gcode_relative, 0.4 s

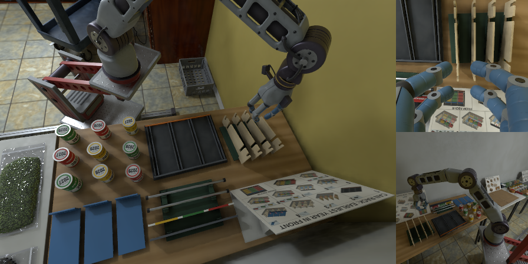R 931 -115 1075, 0 0 -100, 77 64 0, 22, tips 18 -19 146, 18 19 146, -18 19 146, -18 -19 146. Base. Camera 791 -529 1561, -6 47 -88, 93 34 12

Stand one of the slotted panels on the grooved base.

G91 G1 X-0.4 Y-0.1 Z-37.1 A0.0 B0.0 C0.0 S22.6
